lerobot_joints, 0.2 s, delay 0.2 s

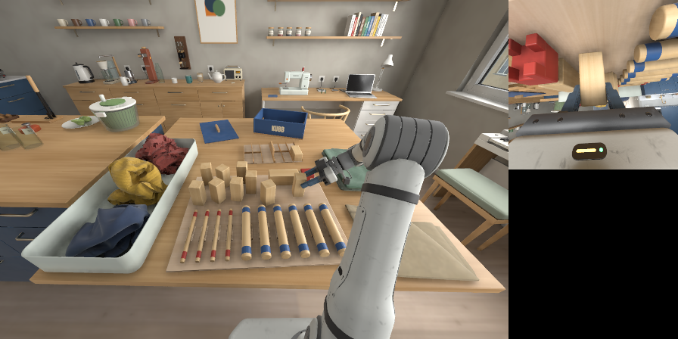R joints 25 32 96 49 82 48, 579 -55 921, 5 80 -59, -100 6 0, 45. Torso joints 361. Base. Head 0 37. Camera 11 149 1407, 80 -1 -60, -1 -100 0
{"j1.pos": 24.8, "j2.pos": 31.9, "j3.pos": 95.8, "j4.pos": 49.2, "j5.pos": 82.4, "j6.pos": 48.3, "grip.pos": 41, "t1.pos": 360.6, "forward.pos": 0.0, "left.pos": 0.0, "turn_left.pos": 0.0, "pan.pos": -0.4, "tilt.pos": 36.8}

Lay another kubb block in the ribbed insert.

{"j1.pos": 22.8, "j2.pos": 28.6, "j3.pos": 91.1, "j4.pos": 44.9, "j5.pos": 84.8, "j6.pos": 51.1, "grip.pos": 32, "t1.pos": 360.7, "forward.pos": 0.1, "left.pos": 0.0, "turn_left.pos": 0.0, "pan.pos": -0.4, "tilt.pos": 36.9}
